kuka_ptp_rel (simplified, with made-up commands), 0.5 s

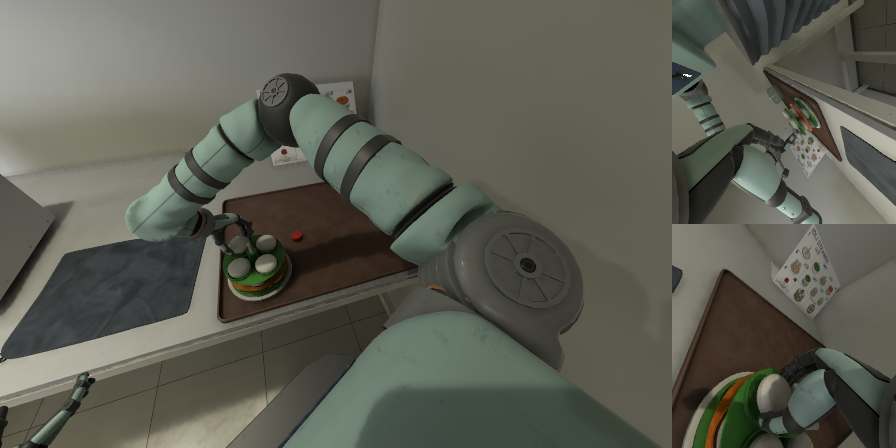R joints 104 27 -112 84 129 -109 170, 473 -121 1105, -17 -7 -98, 39 -92 0, 43, tips 13 10 104, 18 66 105, 4 66 105. L joints -8 75 -16 127 -37 26 0, 369 225 1141, 90 -38 -21, 39 92 0, 81, tips 13 10 103, 18 -89 104, 3 -90 105. Torso joints 418. Base. Head -44 47. Camera 53 -53 1551, 49 -47 -73, -69 -72 1

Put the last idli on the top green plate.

R: PTP_REL {A1 -1.05, A2 -0.77, A3 -0.49, A4 -0.72, A5 -1.12, A6 1.06, A7 -0.17}
R: GRIP(45.7)
R: SET_thumb({thumb_x -0.8, thumb_y -14.0, thumb_z 1.8})
R: SET_index({index_x 1.0, index_y 9.4, index_z 1.2})
R: SET_middle({middle_x 0.4, middle_y 5.4, middle_z 0.8})
L: PTP_REL {A1 -0.07, A2 0.00, A3 0.05, A4 0.03, A5 0.01, A6 0.01, A7 -0.03}
